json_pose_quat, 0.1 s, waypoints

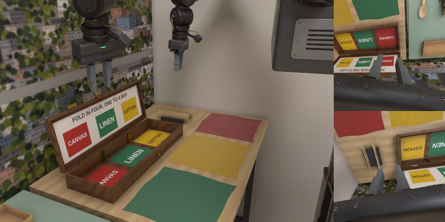R 494 -414 293, 7 -1 -100, 5 100 0, 26. L 539 138 359, 13 -17 -98, 49 87 -8, 30. Base. Camera 151 756 553, 30 -89 -35, -95 -32 -1
{"right": {"position": [0.494, -0.414, 0.293], "rotation": [0.033, 0.024, 0.999, -0.002], "gripper": 0.026}, "left": {"position": [0.539, 0.138, 0.359], "rotation": [0.084, 0.250, 0.962, -0.065], "gripper": 0.030}, "base": [0.000, 0.000, 0.000]}

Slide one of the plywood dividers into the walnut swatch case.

{"right": {"position": [0.506, -0.446, 0.223], "rotation": [0.045, 0.029, 0.999, -0.002]}, "left": {"position": [0.495, 0.173, 0.304], "rotation": [0.122, 0.367, 0.918, -0.093]}, "base": [-0.001, 0.000, 0.000]}
